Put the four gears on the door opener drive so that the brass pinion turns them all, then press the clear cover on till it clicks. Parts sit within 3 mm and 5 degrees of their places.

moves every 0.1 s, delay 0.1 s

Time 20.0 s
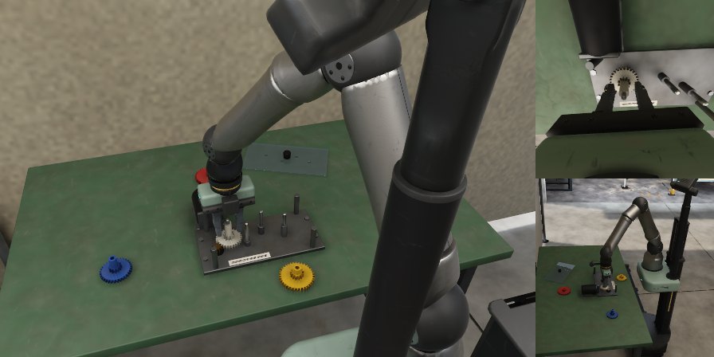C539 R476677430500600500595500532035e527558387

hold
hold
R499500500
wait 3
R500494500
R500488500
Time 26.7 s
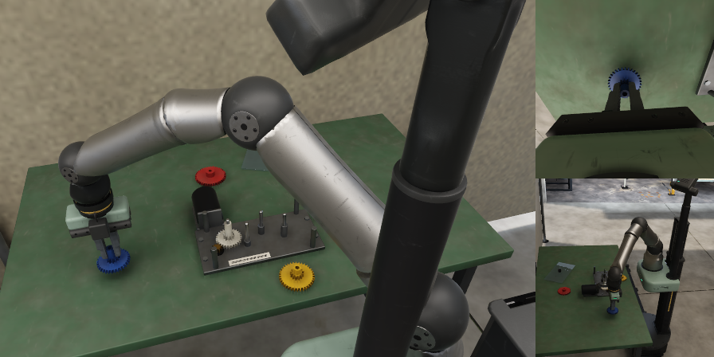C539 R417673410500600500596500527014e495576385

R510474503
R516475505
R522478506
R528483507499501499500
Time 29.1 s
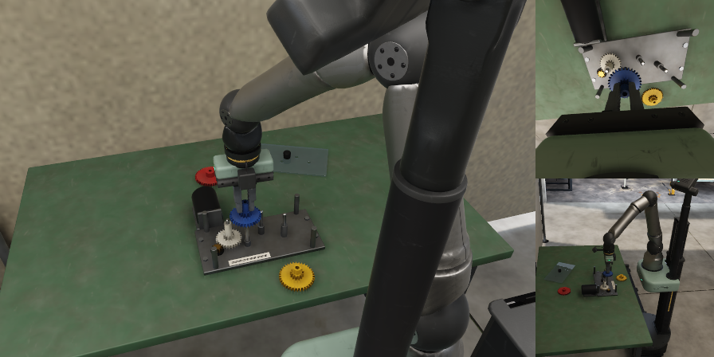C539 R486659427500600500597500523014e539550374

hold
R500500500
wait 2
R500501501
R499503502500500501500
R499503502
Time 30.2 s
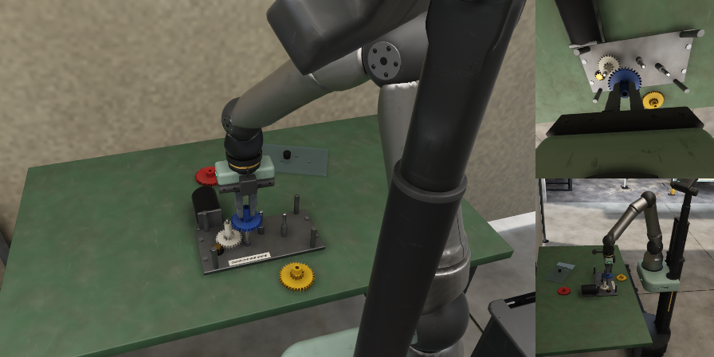C539 R486663428500600500597500523014e538551376

R500503500
R500504500
R500504500
R500505500
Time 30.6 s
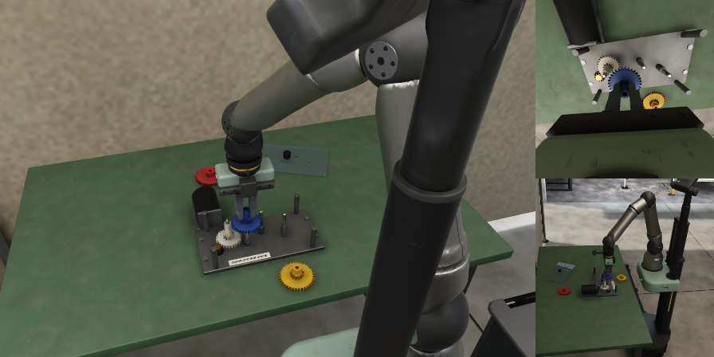C539 R486664428500600500597500523014e537551377

R500505500
R500505500
R500505500
R500506500
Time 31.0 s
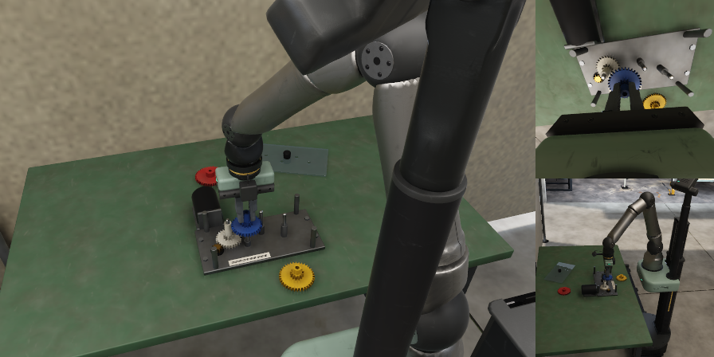C539 R486666428500600500597500523014e536552378

R500506500
R500505500
R500505500
R500506500
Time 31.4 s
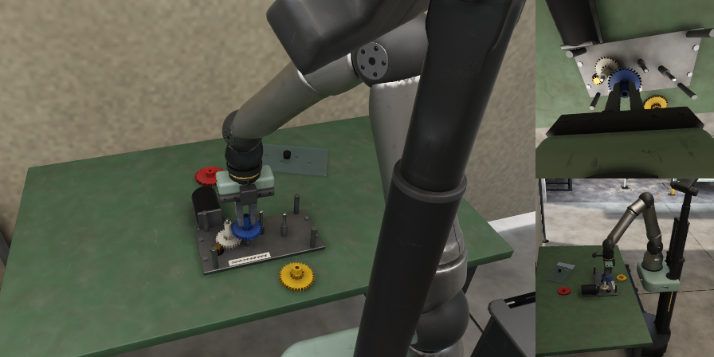C539 R486669428500600500597500523014e535552379

R500505500
R500505500
R500505500
R500505500
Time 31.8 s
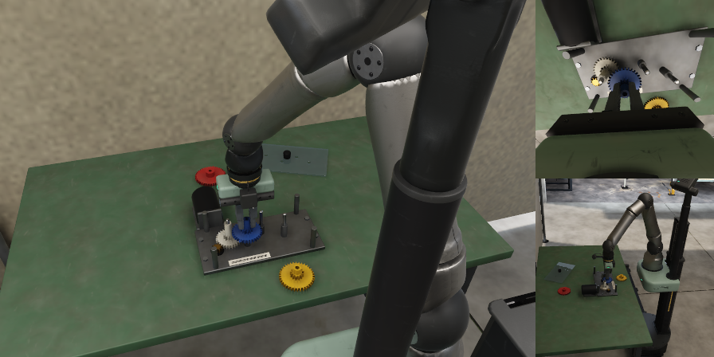C539 R486671428500600500597500523014e534553380

R500505500
R500505500
R500505500
R500505500
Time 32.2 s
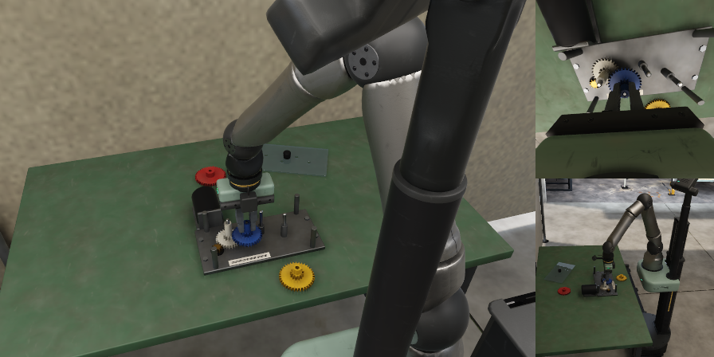C539 R486674428500600500597500523014e533554382

R500505500
R500505500
R500506500
R500506500
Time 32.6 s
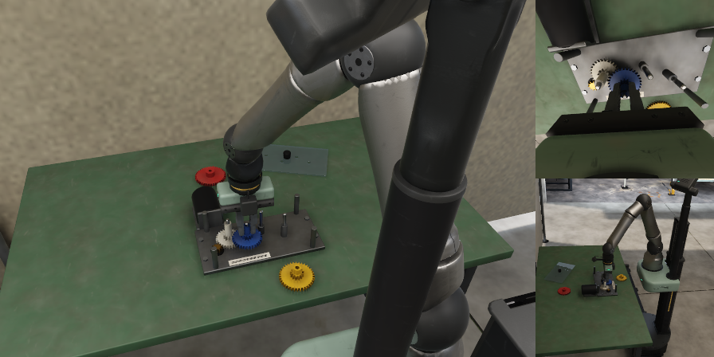C539 R486676428500600500597500523014e532554383

R500507500
R500500500
hold
hold
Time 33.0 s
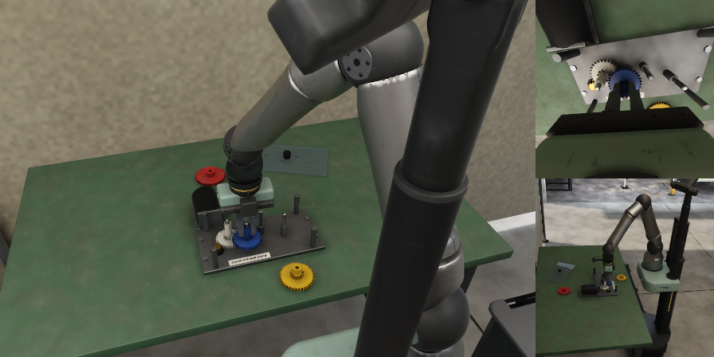C539 R486676428500600500597500523014e532554383

hold
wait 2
R500500500500500500520
hold
hold
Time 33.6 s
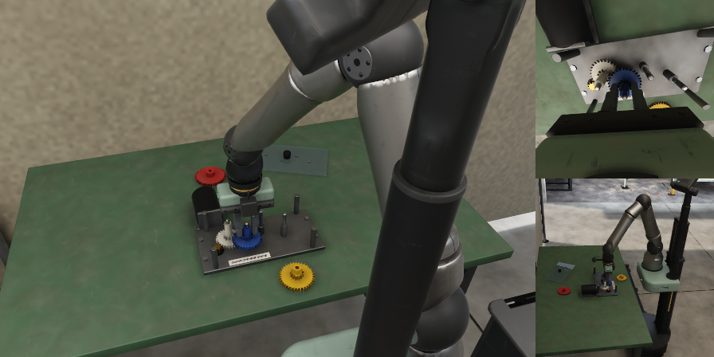C539 R486676428500600500597500523034e532554383

hold
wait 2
R499495500
R499489500
R500484500
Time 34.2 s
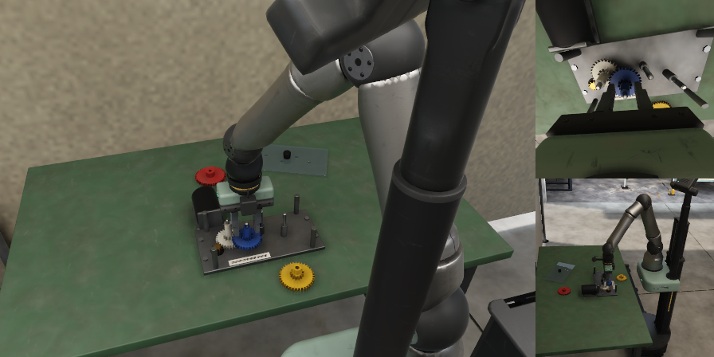C539 R486675428500600500597500523034e532554382

R501482500
R501481499
R503480497500499500500
R510482492
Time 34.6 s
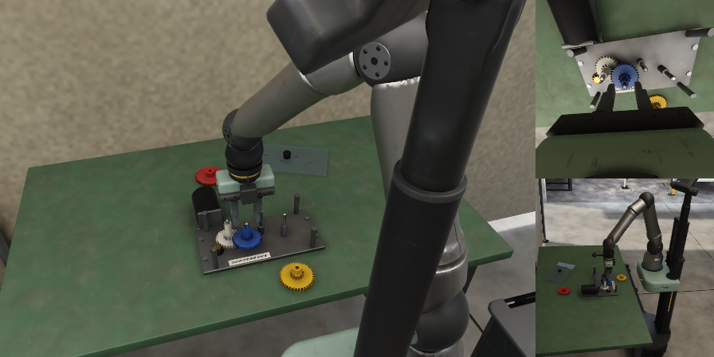C539 R486667427499600500597500523034e536552378

R516487487
R520493484
R523498483500499499500
R524500482
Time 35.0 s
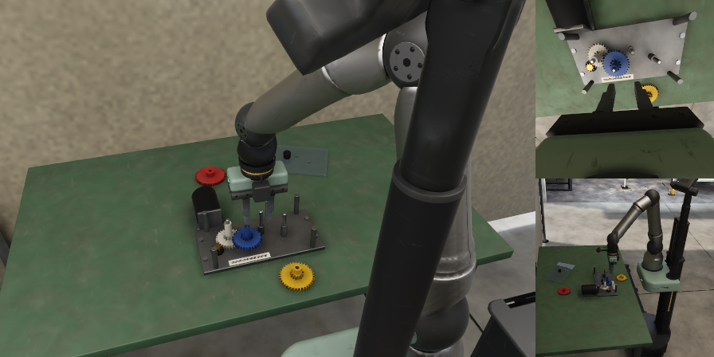C539 R494662422499600500597500524034e542549370

R524500481500499500500
R523501482500499500500
R523502482
R522504483
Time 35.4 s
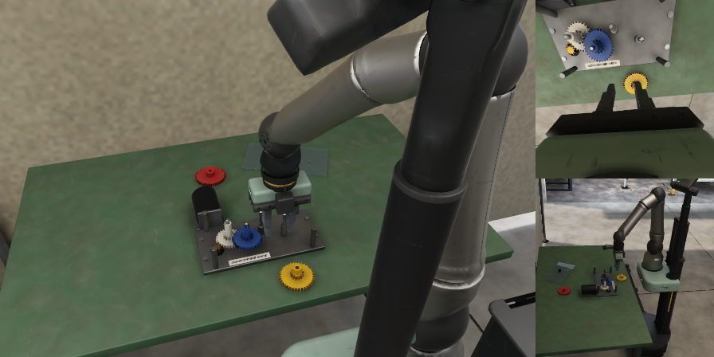C539 R504662413500600501597500526034e550547361

R520507484500499500500
R514514489
R509519493
R505520496
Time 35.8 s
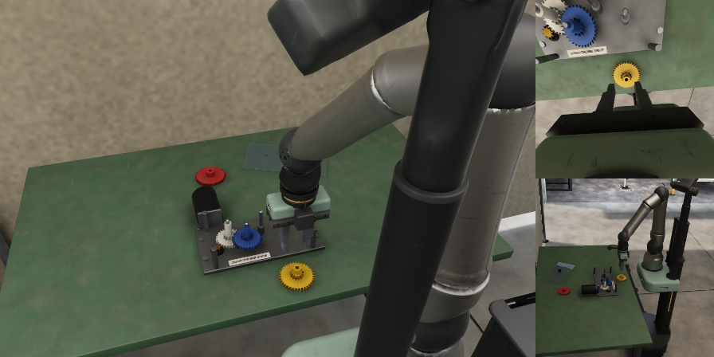C539 R512667407500600501596500527034e554546356

R503518498
R501515499
R500513499
R499507500
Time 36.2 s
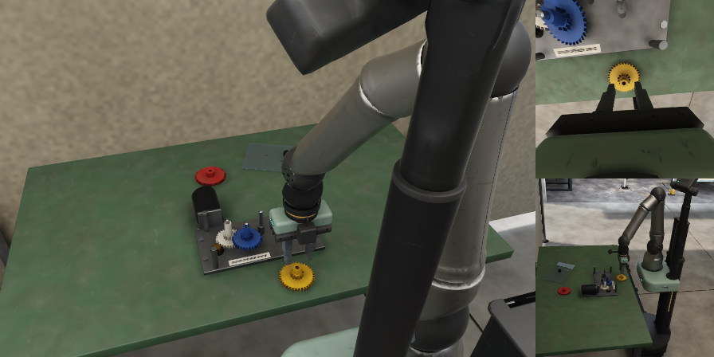C539 R513674407500600501596500527034e550547361

hold
R500500500
hold
hold
R500503500
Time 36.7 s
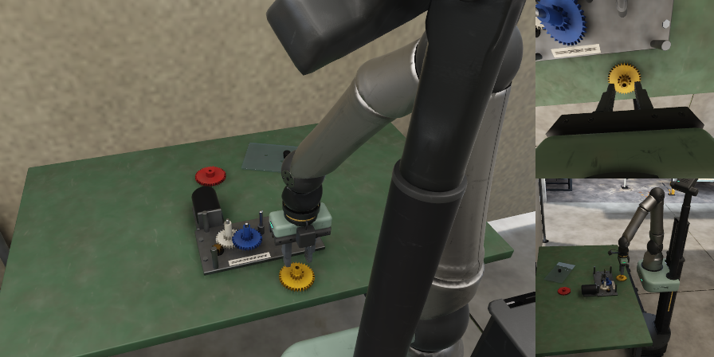C539 R513676407500600501596500527034e549547362

R499507499
R499510499
R499512499500499499500
R500511499
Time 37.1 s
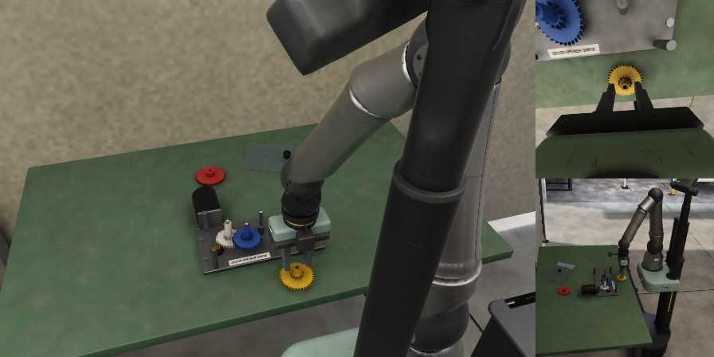C539 R513680406500600501596499527034e546548366

R500509499500500500500
R500505500
hold
hold
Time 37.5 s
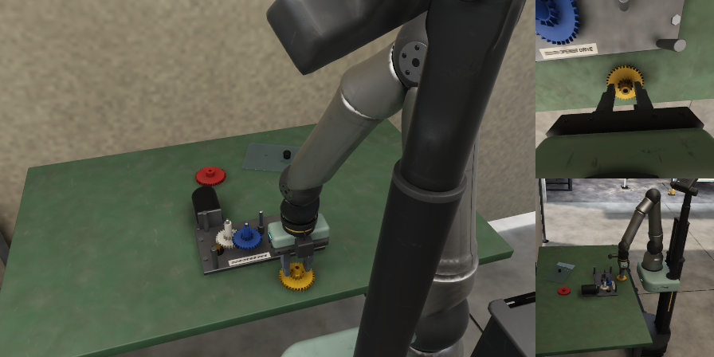C539 R512682406500600501596499527034e545548369

hold
R500500500500500500466
hold
hold
hold
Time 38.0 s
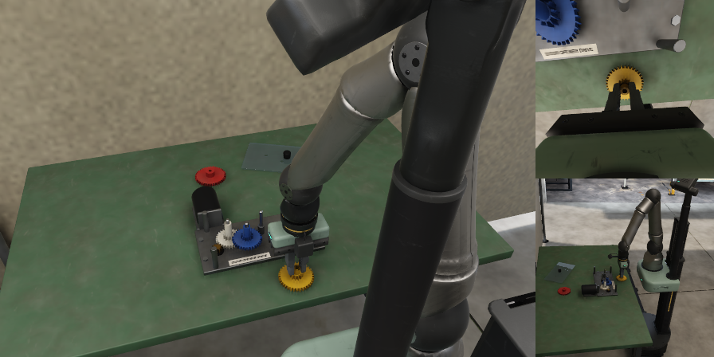C539 R512682406500600501596499527015e545548369

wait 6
R500494499
R500489499
R500485500
R500482500
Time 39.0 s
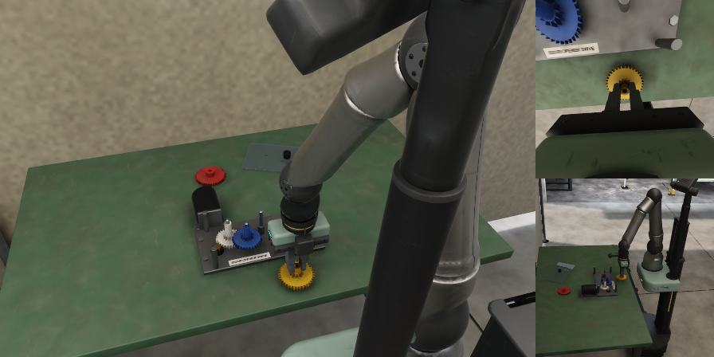C539 R512679406500600501596499527015e548547365

R501479500
R501478500500501500500
R501476500
R500474501
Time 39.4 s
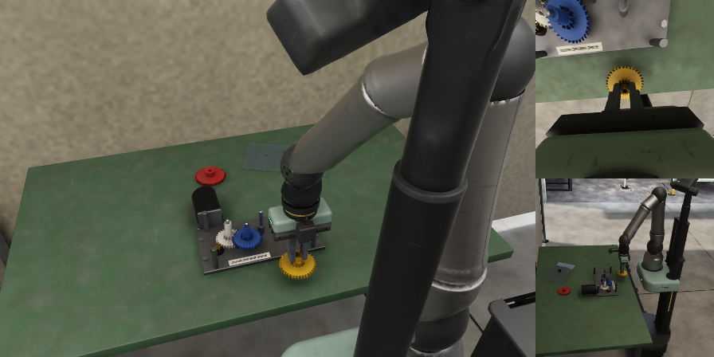C539 R513671406500600501596500527015e552546358

R497473505
R495475509499501500500
R491481516
R486487522
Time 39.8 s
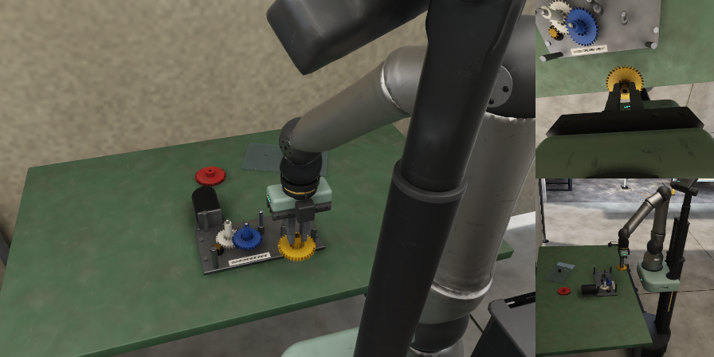C539 R512659408500600500597500526015e557546352

R484494525
R485498525
R485500526501501500500
R485500526
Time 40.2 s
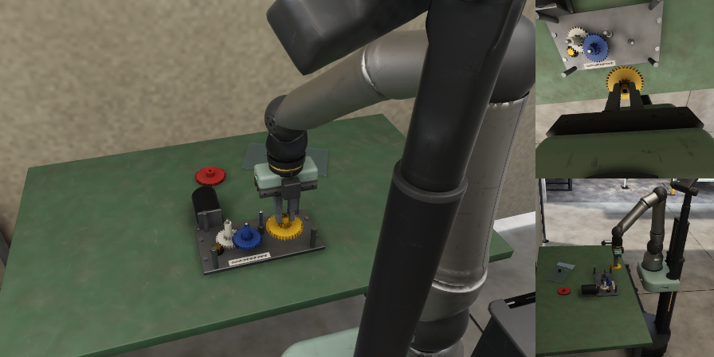C539 R504656420500600500597500525015e550547362

R486499525
R487500523
R487500521500501500500
R488501519
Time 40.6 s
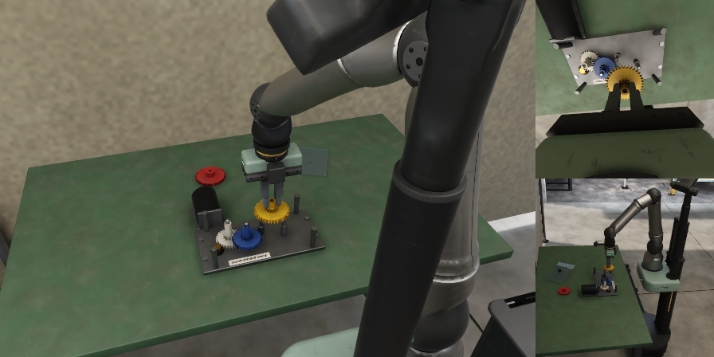C539 R499656429500600500597500525015e545548369

R491505516
R493509513
R495511508
R498510503
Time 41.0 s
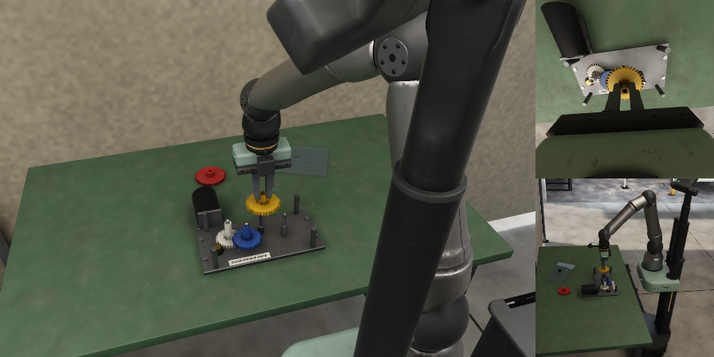C539 R494658437501600500597499524015e540551378

R500505501
R500502500
hold
hold
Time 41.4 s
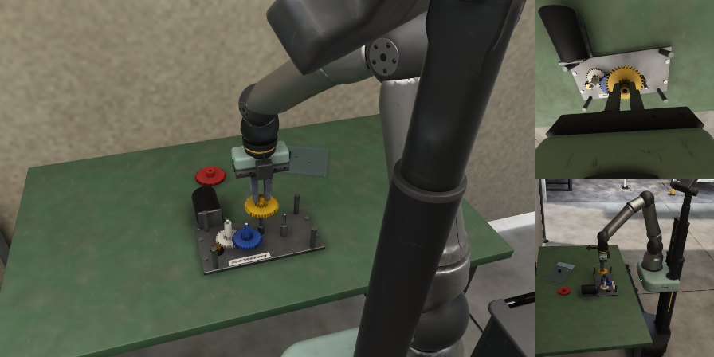C539 R494661438500600500597499524015e539551378

hold
R500501500500501501500
R500502500
R500503500
R500503500
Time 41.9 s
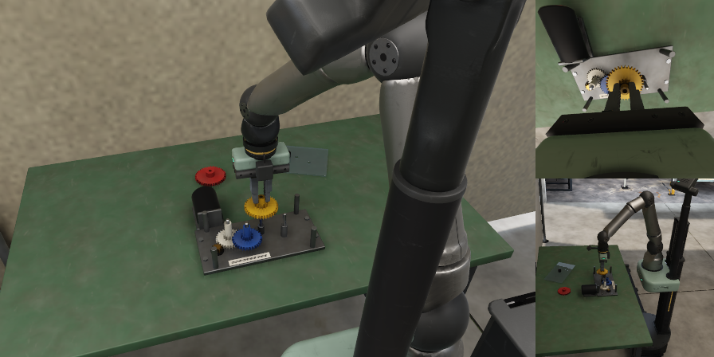C539 R494661438500600500597500523015e539551378

R500503500
R500503499
R500504499
R500504500
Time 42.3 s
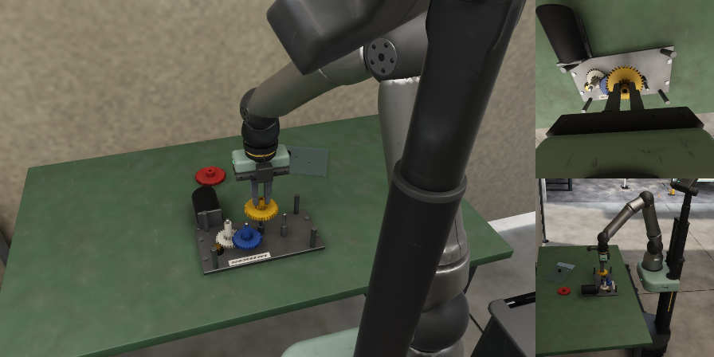C539 R494663437500600500597500523015e539552379

R500504500
R500505500
R500505500
R500504500
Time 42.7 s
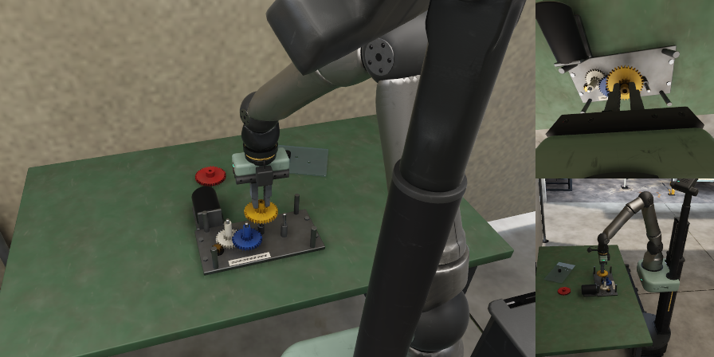C539 R494665437499600500597501523015e538552380

R500505500
R500506499
R500505499
R500505500
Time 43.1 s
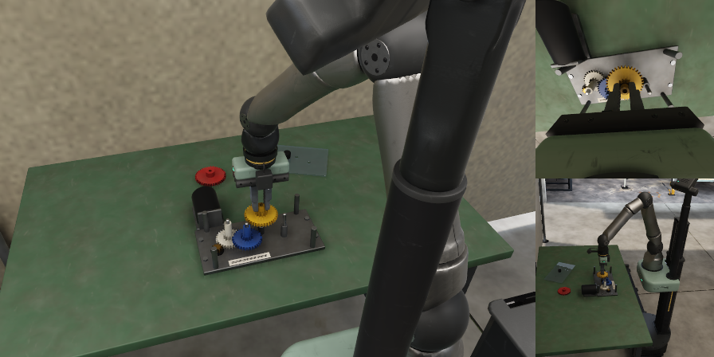C539 R494667437500600500597500523015e537552381

R500506500
R500505500
R500505501
R500505501
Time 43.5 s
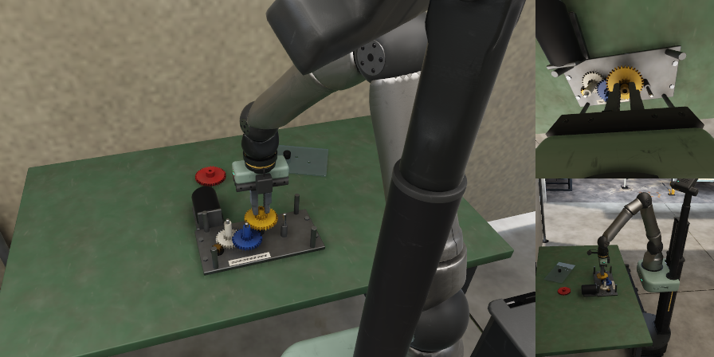C539 R494669437500600500597500523015e537553382

R500506501
R500506500
R500505500
R500505500
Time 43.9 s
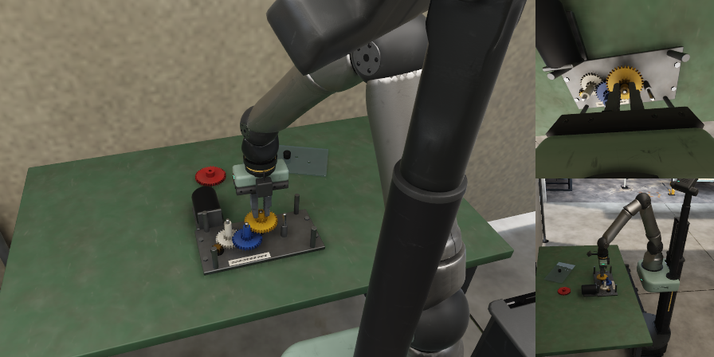C539 R494672437500600500597500523015e536554384

R500505500
R500505500
R501505500
R501507500
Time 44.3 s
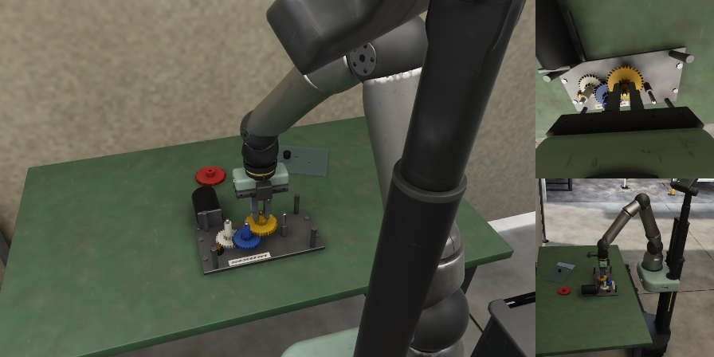C539 R494674437500600500597500523015e535554385

R500500500
hold
hold
hold
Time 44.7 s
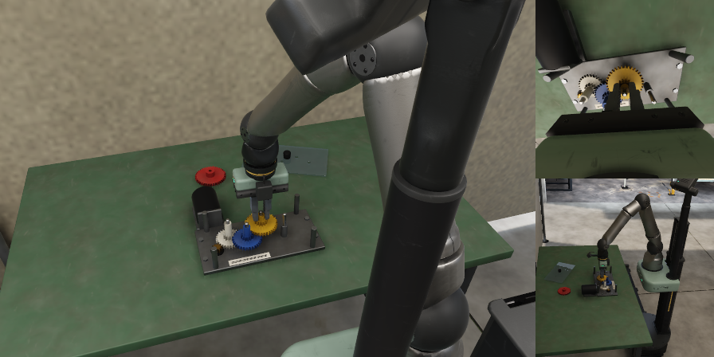C539 R494674437500600500597500523015e535554385

hold
hold
R501500500500500500520
hold
hold
